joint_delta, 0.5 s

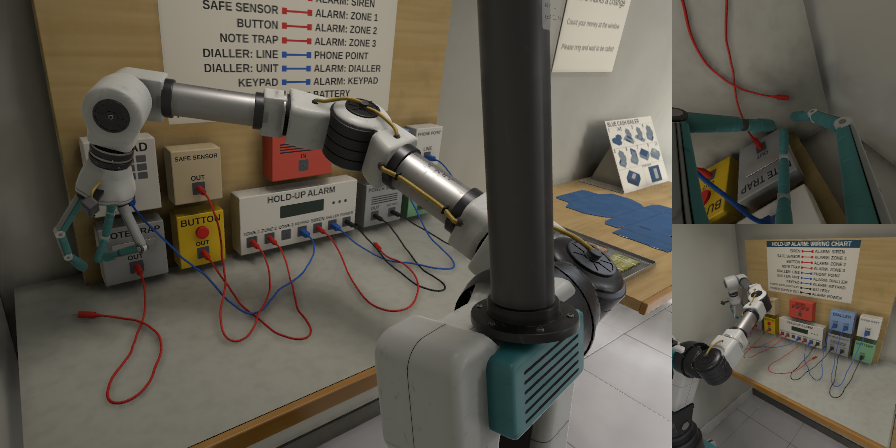R joints 125 0 -95 57 -80 80 -149, 706 191 110, 31 15 -94, 84 42 34, 23, tips 0 -19 167, 15 9 199, -15 8 200. Torso joints 174. Base. Camera -79 362 495, 68 -63 -39, -66 -75 5

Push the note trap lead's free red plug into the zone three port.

R460504500492498466397501t500500500i500500500m501499500
